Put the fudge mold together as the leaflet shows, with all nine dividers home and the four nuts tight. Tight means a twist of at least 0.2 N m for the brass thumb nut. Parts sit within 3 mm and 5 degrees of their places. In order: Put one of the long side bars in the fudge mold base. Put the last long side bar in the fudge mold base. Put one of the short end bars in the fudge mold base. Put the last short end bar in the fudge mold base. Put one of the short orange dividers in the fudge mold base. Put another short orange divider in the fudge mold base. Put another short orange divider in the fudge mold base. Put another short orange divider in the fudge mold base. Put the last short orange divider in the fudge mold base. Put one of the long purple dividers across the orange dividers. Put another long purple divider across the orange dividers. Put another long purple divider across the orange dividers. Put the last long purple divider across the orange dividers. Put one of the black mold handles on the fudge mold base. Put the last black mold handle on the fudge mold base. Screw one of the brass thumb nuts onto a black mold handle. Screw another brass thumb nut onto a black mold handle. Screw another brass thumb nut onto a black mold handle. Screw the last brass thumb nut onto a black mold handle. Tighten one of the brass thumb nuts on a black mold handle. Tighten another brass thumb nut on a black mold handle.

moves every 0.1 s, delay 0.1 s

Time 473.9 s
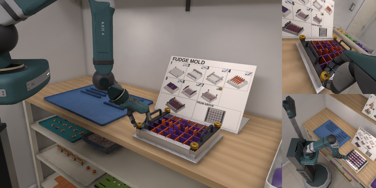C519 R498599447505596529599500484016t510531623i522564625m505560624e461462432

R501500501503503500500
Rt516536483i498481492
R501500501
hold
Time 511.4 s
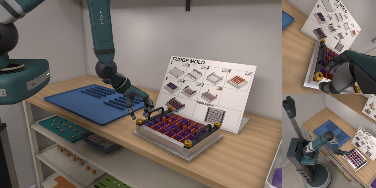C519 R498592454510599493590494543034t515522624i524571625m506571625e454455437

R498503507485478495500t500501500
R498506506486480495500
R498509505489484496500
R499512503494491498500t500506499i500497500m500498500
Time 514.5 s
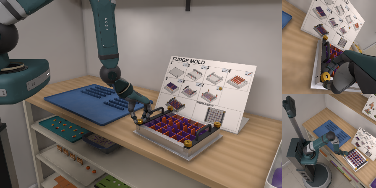C519 R498599456500600503596500527015t508531623i525561625m503562625e458459439

R501499500t516536483i496480491m502482491
Rm504485493
hold
Rt515536483i493479491m500483492
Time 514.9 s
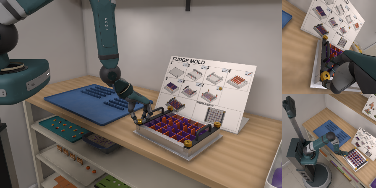C519 R498598456500600502596499529015t511531623i528561625m506560625e458459439

Rt513533486i492480491m499484492
R500499502t506516496i496491497m500493497
Rt500499500i501500500m501500500
Rt501498500i502502500m501503500
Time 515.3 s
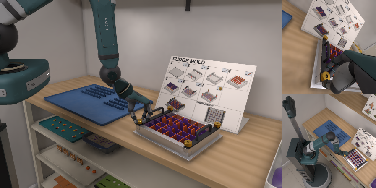C519 R498598456500600502596499529017t510529623i526561626m505561625e457459439

R500500501500500500500t501496500i502504500m501504500
R499500502494490497500i501504500
R497500504486477494500
R496500504481469490500t501499500
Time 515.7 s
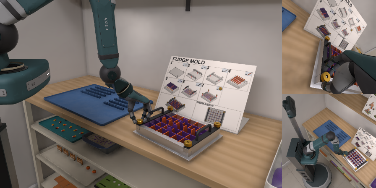C519 R498598457505600492590499544025t510526623i528566626m506565625e457459440

R496500504480468487500t503501501i498498500m501500500
R497500503486477490500t504504501i495493500
R498500501494490495500t504504501i496493500
Rt503500500i497493500
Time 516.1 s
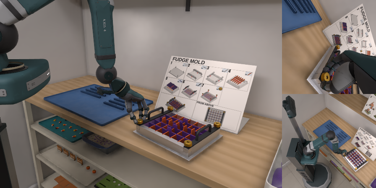C519 R497598457523594477571500570022t513527625i525562626m507566625e457460442

R499501500500500500500t502504499i499497499m500498499
Rt502519494i498489496m499491496
Rt503534487i497483493m499484493
Rt504539482i496479491m499481492
Rt504537483i496480491m499482492
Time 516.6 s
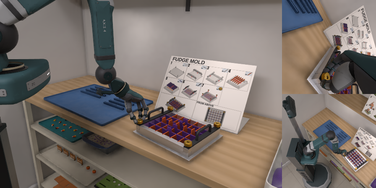C519 R497598457523594477571500570017t515530624i525560626m507564625e457460442

Rt503530488i496483494m499485494
R501499500502504503500t502527490i496486495m499486495
R502499499506510506500t502528489i496485494m500486494
R503499498509515507500t502527489i497485494
R503499498510516507500t504530488i497484494m499485494
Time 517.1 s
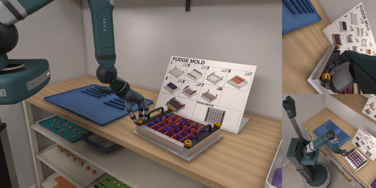C519 R497598457516597481577500563018t513530624i524560626m507565625e457459441

R502499498509516507500t505534485i496483493m498483493
R502499498509516506500t507538482i496482492m498481491
R502499497510516505500t509538482m499480491
R502499496510516504500
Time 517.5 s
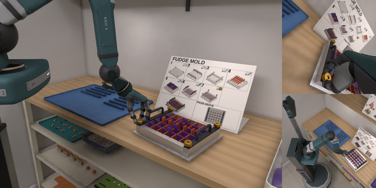C519 R497598458504600492590500544016t508530623i524558625m505565625e457459440

R502499496508513503500t512538482
R501499497506509502500
R501499497504507502500
R500500499499498500500t515537483
